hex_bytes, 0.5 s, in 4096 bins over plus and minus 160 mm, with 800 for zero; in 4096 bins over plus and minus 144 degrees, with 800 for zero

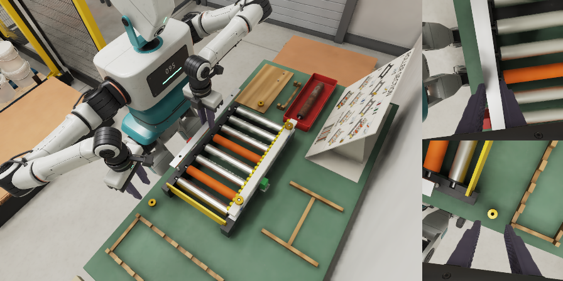R -300 752 360, 0 100 0, -35 0 -94, 43. L -90 758 615, 1 100 1, 82 0 -58, 24. Base. Camera 885, -8 81 57, 99 10 0

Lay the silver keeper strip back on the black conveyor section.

800800800800800800AA86E17FF9338027FE7FFFFF800800800
